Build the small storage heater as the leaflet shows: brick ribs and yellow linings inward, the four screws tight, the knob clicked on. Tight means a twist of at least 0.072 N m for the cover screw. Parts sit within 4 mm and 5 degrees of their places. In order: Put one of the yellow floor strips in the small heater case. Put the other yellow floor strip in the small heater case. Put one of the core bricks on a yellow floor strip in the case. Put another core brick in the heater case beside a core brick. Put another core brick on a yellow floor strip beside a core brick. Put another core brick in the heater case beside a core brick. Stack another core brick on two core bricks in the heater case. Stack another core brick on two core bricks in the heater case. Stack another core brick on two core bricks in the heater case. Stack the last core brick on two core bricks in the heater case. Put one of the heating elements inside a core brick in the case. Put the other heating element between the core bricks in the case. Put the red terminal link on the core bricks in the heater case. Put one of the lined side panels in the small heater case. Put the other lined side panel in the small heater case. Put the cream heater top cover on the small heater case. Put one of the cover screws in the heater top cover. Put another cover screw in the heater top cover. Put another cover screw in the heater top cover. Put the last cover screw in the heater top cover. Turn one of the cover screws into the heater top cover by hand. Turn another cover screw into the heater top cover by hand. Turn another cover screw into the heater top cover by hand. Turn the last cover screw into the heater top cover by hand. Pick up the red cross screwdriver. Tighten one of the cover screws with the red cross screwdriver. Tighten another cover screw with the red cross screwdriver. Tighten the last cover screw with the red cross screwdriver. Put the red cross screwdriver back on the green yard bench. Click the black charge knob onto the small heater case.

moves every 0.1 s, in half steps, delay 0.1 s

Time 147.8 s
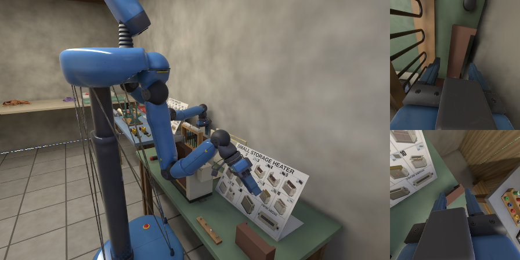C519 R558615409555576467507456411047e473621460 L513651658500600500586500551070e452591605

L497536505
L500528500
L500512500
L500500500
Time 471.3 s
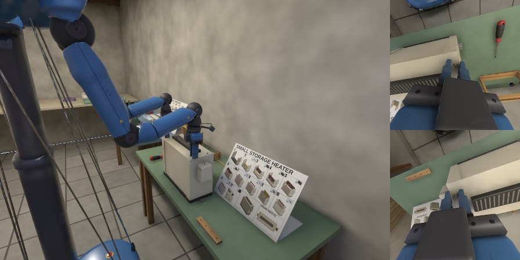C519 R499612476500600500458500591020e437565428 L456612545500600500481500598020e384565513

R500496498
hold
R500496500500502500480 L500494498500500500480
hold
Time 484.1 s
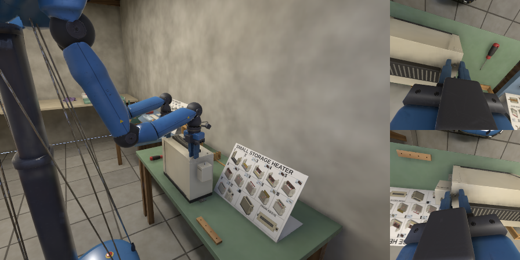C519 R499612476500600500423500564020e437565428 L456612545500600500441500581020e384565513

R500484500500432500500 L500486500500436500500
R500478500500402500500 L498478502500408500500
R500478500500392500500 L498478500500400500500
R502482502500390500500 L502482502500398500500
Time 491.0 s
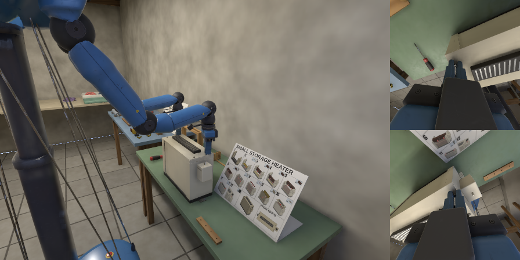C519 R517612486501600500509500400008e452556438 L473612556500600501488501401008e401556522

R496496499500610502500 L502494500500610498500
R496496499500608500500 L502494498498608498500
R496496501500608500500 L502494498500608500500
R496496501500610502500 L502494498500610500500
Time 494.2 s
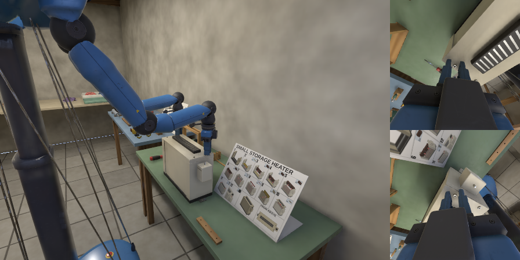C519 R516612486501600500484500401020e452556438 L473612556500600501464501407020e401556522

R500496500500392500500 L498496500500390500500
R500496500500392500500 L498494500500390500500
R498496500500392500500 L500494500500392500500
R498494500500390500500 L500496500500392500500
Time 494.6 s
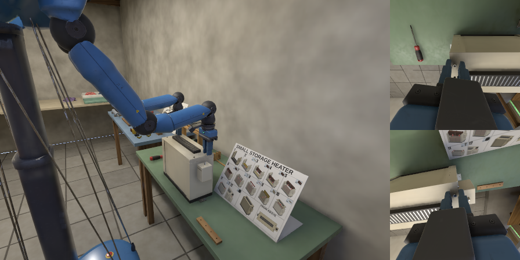C519 R516612486501600500562500422020e452556438 L473612556499600501545501411020e401556522

R500494500500390500500 L500496498500392500500
R500496500500392500500 L500494498500390500500
R500496500500392500500 L500494500500390500500
R500494500500390500500 L500496500500392500500
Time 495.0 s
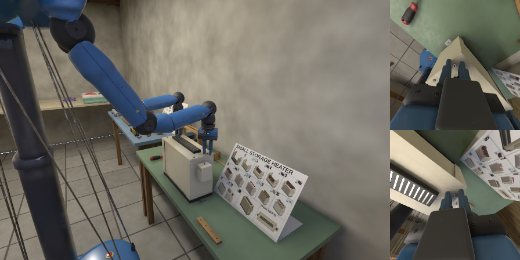C519 R516612486500600501600500494020e452556438 L473612555499600500597501474020e401556522

R500494498500390498500 L500496500500392500500
R500496498500392498500 L500496500500390500500
R498496500500392500500 L498496498500390500500
R498496500500390500500 L498494498502392500500
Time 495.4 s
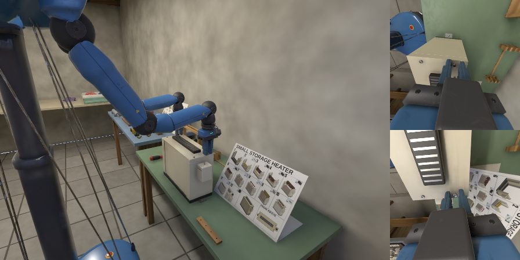C519 R516612486500600500571500570020e452556438 L473612556499600499584501554020e401556522

R500496500500390500500 L500494500502392500500
R500494500500392500500 L500496500500390500500
R500494500500392500500 L500496500500392500500
R500496500500398500500 L500496500500400500500
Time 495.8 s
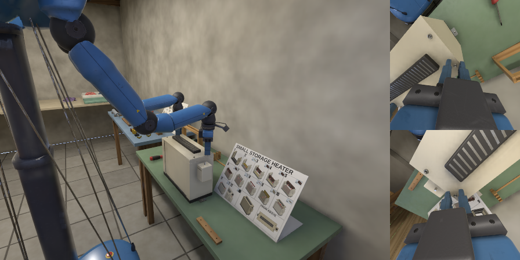C519 R516612486499600500495500600020e453556439 L473612555500600499516501599020e401556522

R500496500500438500500 L500494500500438500500
R500494500500480500500 L500494500500478500500
hold
hold
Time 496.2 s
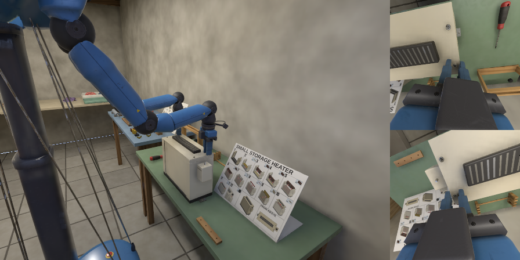C519 R516612486499600500458500591020e453556439 L473612556500600499478501597020e401556522

R498496498500500500480 L500496500500500500480
hold
R500496500
hold
hold
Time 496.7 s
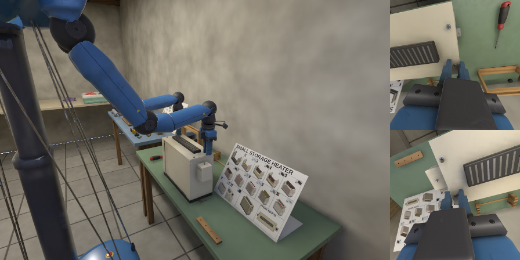C519 R516612486499600500458500591013e453556439 L473612556500600499477501597012e401556522

hold
R500496500502508500500 L500496498500508500500
R500496500500546498500 L500496498500548500500
R500496500500588500500 L500496498500588498500
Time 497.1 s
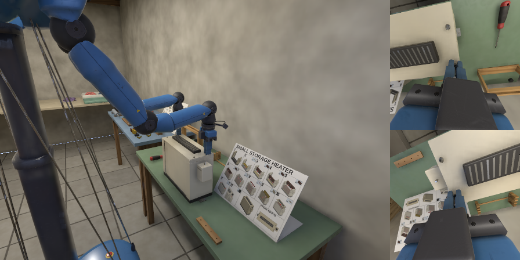C519 R516612486499600500461500592008e453556438 L473612556500600499480501598008e401556522

R500496500500606500500 L500496498500604498500
R500496500500608500500 L498496498500608500500
R500496500500608500500 L498496500500610500500
R500494498500608500500 L500496500500610500500
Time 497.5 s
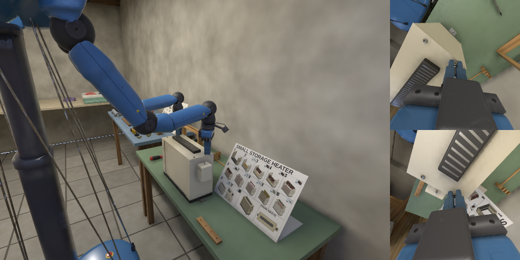C519 R516612486500600500533500594008e452556438 L473612555500600500552500586008e401556522

R500494498500608500500 L500496500500608500500
R500494498500610500500 L500494500500608500500
R500494498500610500500 L500494500500610500500
R500494498498608500500 L500494500500608500500
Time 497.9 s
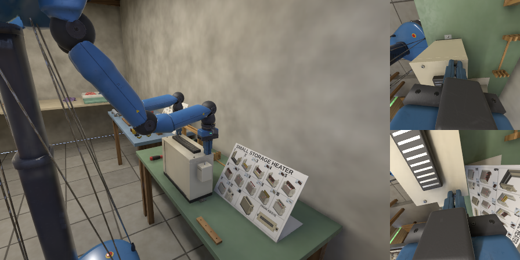C519 R516612487500600501592500539008e452556438 L473612555500600500598500519008e401556522

R500494498498608500500 L500494502500608500500
R500494498500610500500 L500494502500610500500
R498494498500610500500 L500494502500610498500
R498494498500608502500 L502494500500608498500
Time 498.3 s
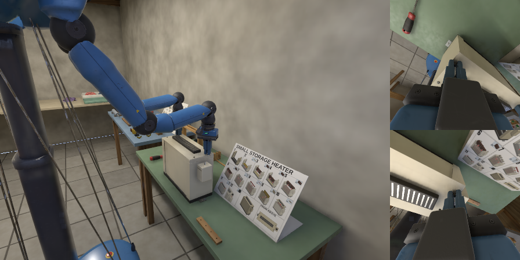C519 R516612487501600500590499457008e452556438 L473612555499600500580501439008e401556522

R498494498500608502500 L502494500502608500500
R498494498500608500500 L502494500502608498500
R498494498500608500500 L502494500500608498500
R498494498500610502500 L502494500500610500500
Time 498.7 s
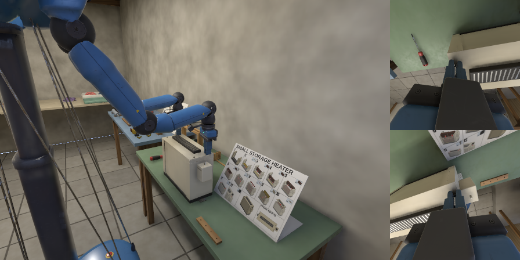C519 R517612486501600500529500404008e452556438 L473612556499600500509500400008e401556522

R498494498500610502500 L502494500500610500500
R498494498500608500500 L502494500500608498500
R498494498500608500500 L502494498500608498500
R498494500500608500500 L502494498500610500500
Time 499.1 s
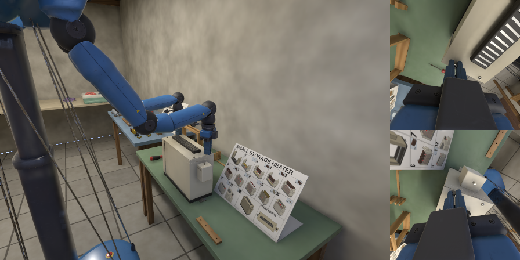C519 R517612486501600500448500414008e452556439 L473612556500600500432500427008e401556522

R498494500500608500500 L502494498500610500500
R498494500502610500500 L502494498500608498500
R498494500502610500500 L502494498498608498500
R498494500500608500500 L502494498498608500500
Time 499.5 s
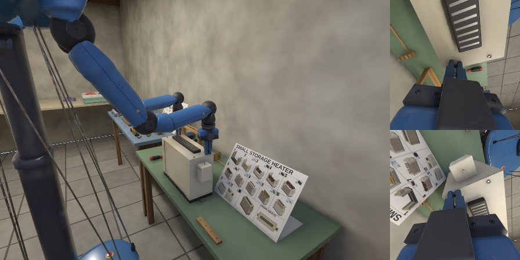C519 R516612486500600499402500481008e452556439 L473612556500600501400500502008e401556522

R498494500500608500500 L502494498500610500500
R498494500500600500500 L500494498500602498500
R500494500502562500500 L500494498500562498500
R500494500502522500500 L500494498500522500500
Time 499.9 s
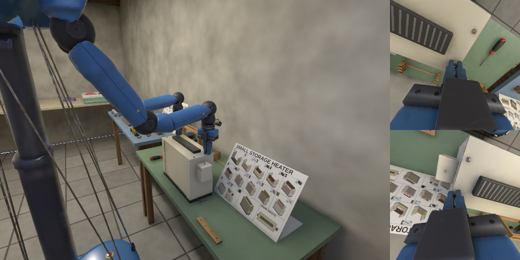C519 R516612486500600499418500558008e452556439 L473612556500600500432500574008e401556522

hold
R500494500500500500500
R500494500500500500514 L500494498500498500515
R500494500500500500512 L500494498500500500512
hold
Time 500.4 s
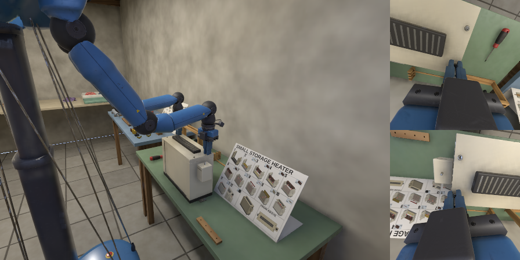C519 R516612486500600500425500566008e452556438 L473612556500600500440500580008e401556522

hold
R498496498500492500500 L500494500500492500500
R498496498500454500500 L500496500500452500500
R500496500500412500500 L498496500500412500500
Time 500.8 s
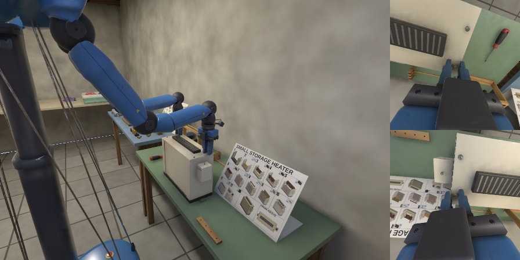C519 R516612486500600500423500564020e452556439 L473612555500600500438500579020e401556522

R500496500500394500500 L498496500500394500500
R500494500500392500500 L500496500500392500500
R500494500500392500500 L500494500500392500500
R500496500500392500500 L500494500500392500500
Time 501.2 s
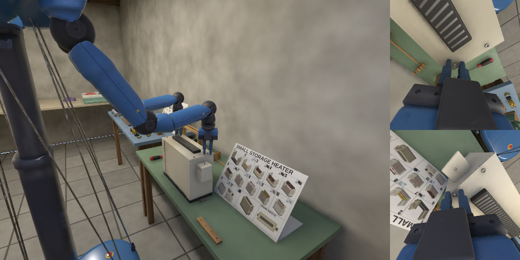C519 R516612486500600500400500495020e452556439 L473612556500600500401500516020e401556522

R500496498500390500500 L500496500500390500500
R500496498500390500500 L500496500500390500500
R500494500500392500500 L500494500500392500500
R498494500500392500500 L500494498500392500500
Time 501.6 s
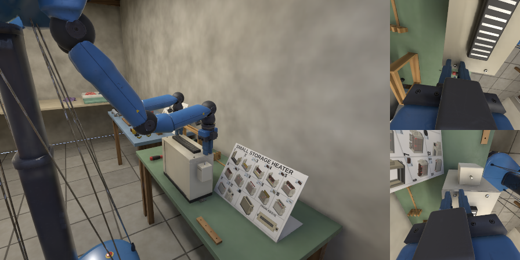C519 R516612486500600500437500422020e452556438 L473612556500600500422500437020e401556522

R498496500500390500500 L498496498500390500500
R500496500500392500500 L498496500500392500500
R500496500500392500500 L500494500500392500500
R500494500500390500500 L500494500500390500500
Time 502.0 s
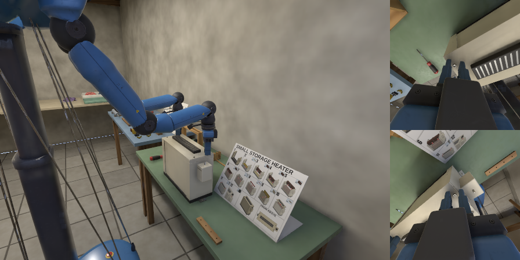C519 R516612486500600500515500401020e452556438 L473612555500600500494500400020e401556522

R500496500500390500500 L500496500500390500500
R500496500500392500500 L500496500500392500500
R500494500500392500500 L500496500500392500500
R500494500500392498500 L500496500500392500500
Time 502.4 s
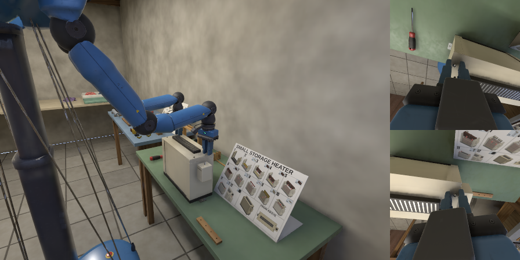C519 R516612486500600501584500445020e452556438 L473612556500600500571500429020e401556522

R500496500500390498500 L500494500500390500500
R498496498500390500500 L498494498500390500500
R498494498500392500500 L498496498500392500500
R500496500500392500500 L500496500500392500500
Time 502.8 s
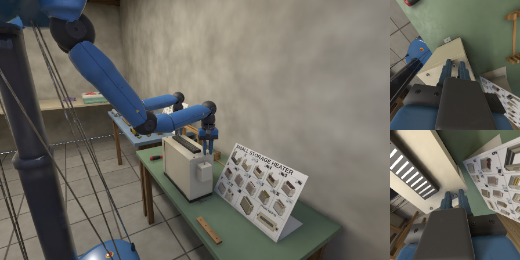C519 R516612486500600501597500526020e452556438 L473612555500600500600500505020e401556522

R500496500500390500500 L500494500500390500500
R500494500500390500500 L500494500500390500500
R500494500500392498500 L500496500500392500500
R500496500500392498500 L500496500500392500500
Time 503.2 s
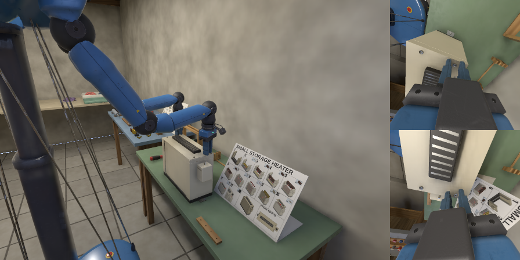C519 R516612486499600500545500589020e452556438 L473612555500600499563501578020e401556522

R498496500500392500500 L500496500500392500500
R498494500500400500500 L500496500502400500500
R500494500500438500500 L500494498502438500500
R500496498500478500500 L500494498500478500500
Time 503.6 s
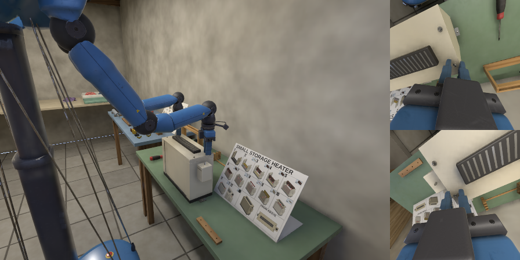C519 R516612486500600500467500595020e452556439 L473612556500600500488500599020e401556522

hold
hold
R500496500500500500480 L500496500500500500480
hold
hold
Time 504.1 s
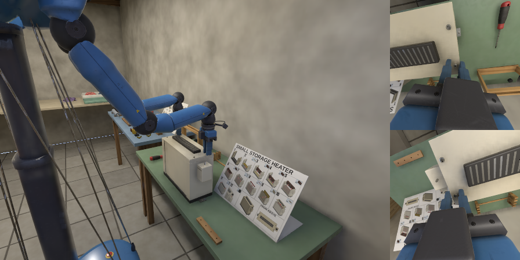C519 R516612486500600500458500591020e452556438 L473612555500600500477500597020e401556522

hold
hold
hold
R500494500500508500500 L500494498500508500500
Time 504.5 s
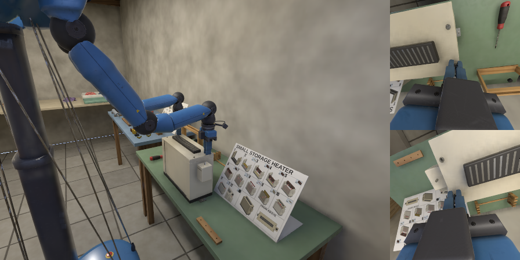C519 R516612486500600500458500591008e452556438 L473612556500600500478500597008e401556522

R500494500500546500500 L500494498500548500500
R500494500500588500500 L500494498500588500500
R500494500500606500500 L500494498500604500500
R500494500500608500500 L500494498500608500500
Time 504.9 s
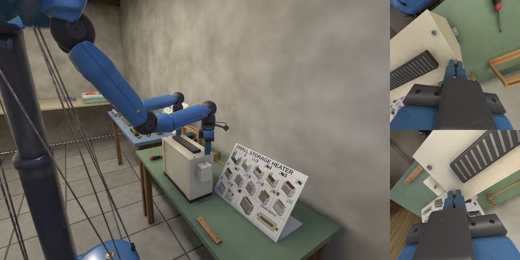C519 R516612486500600500502500600008e452556438 L473612556500600500523500597008e401556522

R500494500500608500500 L500494500498610500500
R500494498500610500500 L500494500498610500500
R500494498500610500500 L500494500500608498500
R500494498500608500500 L500494500500608498500
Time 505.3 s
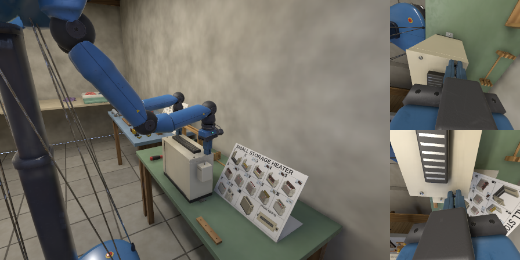C519 R516612486500600500576500565008e452556438 L473612555499600499588501548008e401556522

R500494498500608500500 L500494500500608500500
R500494498500610500500 L500494500500608500500
R500494498500610500500 L500494500500610500500
R500494498498608500500 L500494500500610500500
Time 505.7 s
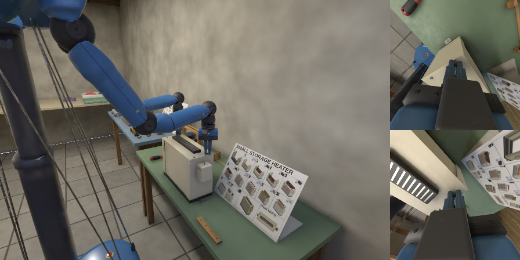C519 R516612487500600501599500487008e452556438 L473612555499600500595501467008e401556522

R498494498498608500500 L500494500500608498500
R498494498500610500500 L502494500500608498500
R498494498500608500500 L502494500500610500500
R498494498500608502500 L502494500500610500500
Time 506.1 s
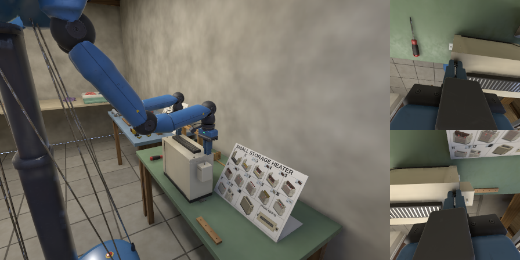C519 R517612486501600500557499418008e452556438 L473612555499600500539500408008e401556522

R498494498500608502500 L502494500500608498500
R498494498500610500500 L502494500500608498500
R498494498500610500500 L502494500500610498500
R498494498500608500500 L502494500500610498500
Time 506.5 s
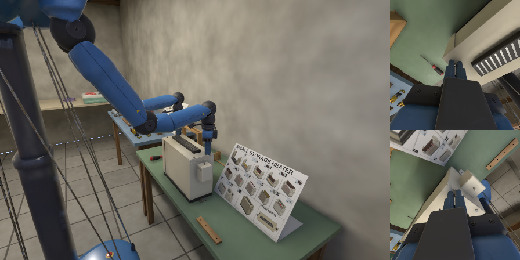C519 R517612486501600500488500401008e452556439 L473612556499600500468500405008e401556522

R498494498500608500500 L502494498500608498500
R498494500500610500500 L502494498500608498500
R498494500502610500500 L502494498500610498500
R498494500502608500500 L502494498500610498500
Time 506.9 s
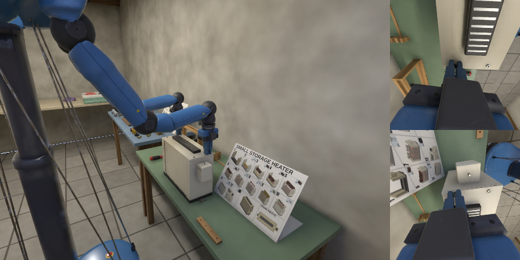C519 R516612486500600499412500452008e452556439 L473612556500600500404500470008e401556522

R498494500500608500500 L502494498500608500500
R498494500500608500500 L502494498500608500500
R498494500500608500500 L502494498500610498500
R498494500502602500500 L500494498498602498500
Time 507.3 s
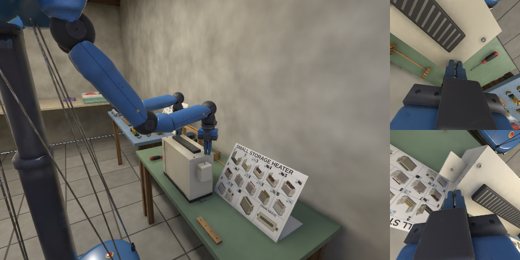C519 R516612486500600499405500532008e452556439 L473612556500600500414500551008e401556522

R500494500502562500500 L500494498498562500500
R500494500500522500500 L500492498500522500500
hold
hold
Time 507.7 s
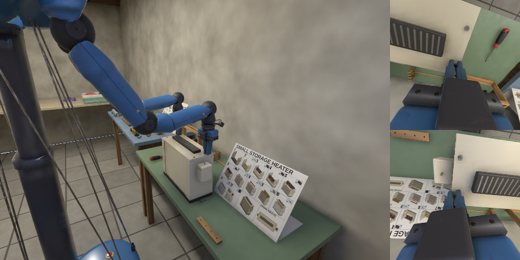C519 R516612486500600500425500566008e452556438 L473612556500600500440500580008e401556522

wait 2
R500494500502498500514 L500492498500498500514
R500494500502500500512 L500492498500498500512
R500494500500500500500
hold
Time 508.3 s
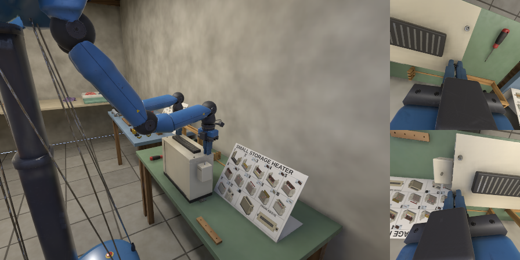C519 R516612486499600500425500566008e452556438 L473612556500600500439500580016e401556522

hold
hold
R498496498500476500500 L498498500500476500500
R498494498500430500500 L500498500500432500500
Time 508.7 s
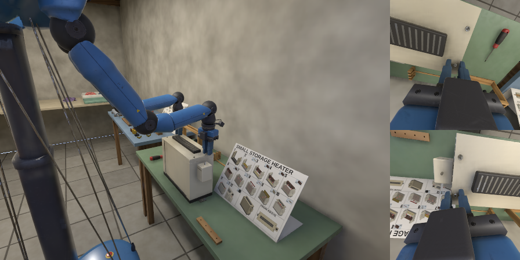C519 R516612486500600500423500564020e453556439 L473612555500600500437500578020e401556522

R500494500500400500500 L500496500500402500500
R500496500500394500500 L500494500500392500500
R500496500500392500500 L500494500500390500500
R500496500500390500500 L500494500500392500500
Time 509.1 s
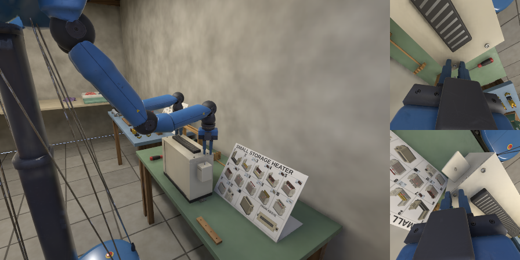C519 R516612486500600499400500495020e452556439 L473612556500600500401500516020e401556522

R500494500500390500500 L498496500500392500500
R500494500500392500500 L498496500500390500500
R498496498500392500500 L500496500500390500500
R498496498500390500500 L500494498500392500500
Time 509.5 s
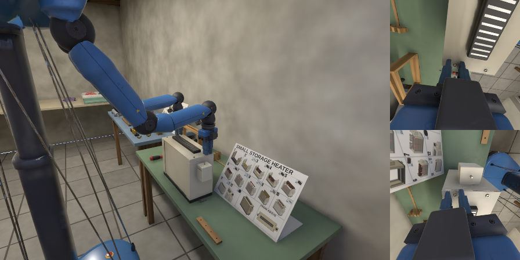C519 R516612486500600499429500430020e452556439 L473612556500600500416500446020e401556522

R500496500500390500500 L500494498500392500500
R500494500500392500500 L500496500500390500500
R500494500500392500500 L500496500500390500500
R500496500500392500500 L500494500500392500500
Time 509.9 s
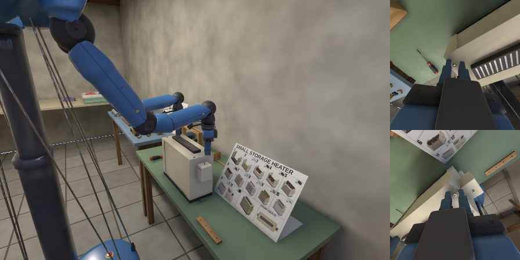C519 R516612486501600500515500401020e452556438 L473612555500600500495500400020e401556522

R500496500500392500500 L500494500500392500500
R500496500500390500500 L498496500500392500500
R500496500500390500500 L498496500500392500500
R500494500500392500500 L500496500500390500500
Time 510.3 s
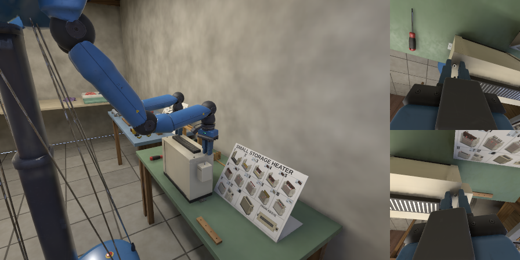C519 R516612486500600501584500445020e452556438 L473612556500600500570501429020e401556522

R500494500500392500500 L500494500500390500500
R500496500500390500500 L500494498500392500500
R498496498500390498500 L500496498500392500500
R498494498500392498500 L500496500500390500500
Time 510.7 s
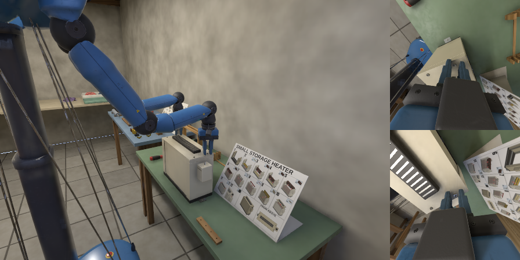C519 R516612486500600501599500515020e452556438 L473612556499600500600501494020e401556522

R500494500500392500500 L500494500500390500500
R500496500500390500500 L500494500500392500500
R500496500500392500500 L500496500500392500500
R500496500500392500500 L500496500500390500500
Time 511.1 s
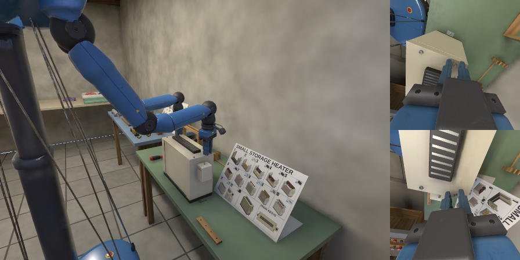C519 R516612486500600500546500589020e452556438 L473612555499600499563501577020e401556522

R500494500500392500500 L498496500500392500500
R498494500500392500500 L498496500502392500500
R498494500500416500500 L500494498502416500500
R500496500500460500500 L500494498500460500500
